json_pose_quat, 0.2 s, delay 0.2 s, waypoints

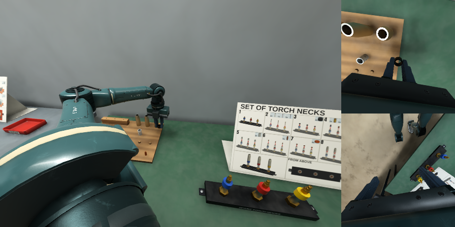R 300 -185 341, 0 0 -100, 0 100 0, 110. L 380 518 75, 0 0 -100, 58 -81 0, 20. Base. Head 50 32. Camera 87 69 488, 55 65 -53, 77 -64 0
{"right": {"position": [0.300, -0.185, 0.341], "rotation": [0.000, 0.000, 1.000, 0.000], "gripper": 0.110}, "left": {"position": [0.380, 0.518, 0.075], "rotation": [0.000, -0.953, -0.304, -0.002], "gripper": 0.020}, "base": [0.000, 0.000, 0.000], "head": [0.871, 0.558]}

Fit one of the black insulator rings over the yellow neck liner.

{"left": {"position": [0.393, 0.424, 0.091], "gripper": 0.010}, "base": [0.001, 0.000, -0.001]}
